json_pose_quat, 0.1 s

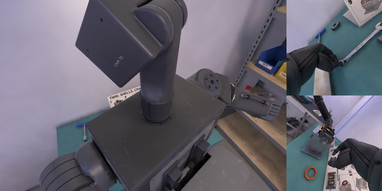R 229 -352 241, 11 23 -97, 42 87 25, 11, tips 12 23 105, 13 56 105, 6 37 62, -8 34 55, -18 33 50. L 402 97 25, 0 0 -100, -99 12 0, 0, tips 13 -35 101, 17 -43 104, 4 -46 104, -10 -43 102, -23 -45 92. Base. Camera -97 145 976, 56 -42 -72, -64 -77 -4
{"right": {"position": [0.229, -0.352, 0.241], "rotation": [0.028, 0.222, 0.967, 0.125], "gripper": 0.011, "thumb": [0.012, 0.023, 0.105], "index": [0.013, 0.056, 0.105], "middle": [0.006, 0.037, 0.062], "ring": [-0.008, 0.034, 0.055], "little": [-0.018, 0.033, 0.050]}, "left": {"position": [0.402, 0.097, 0.025], "rotation": [0.001, -0.662, 0.749, -0.001], "gripper": 0.000, "thumb": [0.013, -0.035, 0.101], "index": [0.017, -0.043, 0.104], "middle": [0.004, -0.046, 0.104], "ring": [-0.010, -0.043, 0.102], "little": [-0.023, -0.045, 0.092]}, "base": [0.000, 0.000, 0.000]}

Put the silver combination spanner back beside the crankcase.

{"right": {"position": [0.228, -0.353, 0.241]}, "left": {"position": [0.401, 0.093, 0.025], "rotation": [0.002, -0.663, 0.749, 0.000], "thumb": [0.014, -0.039, 0.100], "index": [0.017, -0.038, 0.103], "middle": [0.003, -0.046, 0.103], "ring": [-0.010, -0.042, 0.102]}}
